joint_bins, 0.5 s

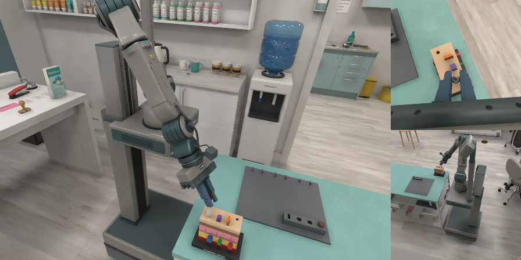R joints 89 36 43 128 -149 2 -73, 418 -339 186, 54 -14 -83, -26 -97 -1, 13. Torso joints 585. Base. Camera 515 -763 666, -30 81 -50, 93 37 5

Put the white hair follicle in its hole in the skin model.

132 149 132 128 141 145 102 18 129 128 128 128
